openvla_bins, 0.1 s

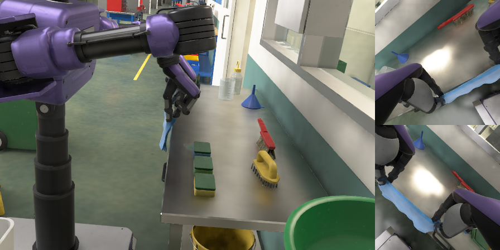R -63 -33 1521, -34 89 31, 93 26 26, 0, tips 15 69 216, 35 87 219, 11 79 109, -18 75 98, -39 73 89. L -78 -132 1769, -44 84 31, -89 -35 -29, 0, tips 29 -63 218, 35 -90 220, 11 -79 110, -18 -75 98, -39 -73 89. Camera 1462, 9 -93 -36

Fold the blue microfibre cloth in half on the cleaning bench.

145 131 130 129 128 126 0 128 128 128 128 128 128 128 128 128 128 128 128 128 128 128 144 131 131 130 130 121 0 128 128 128 128 128 128 128 128 128 128 128 128 128 128 128
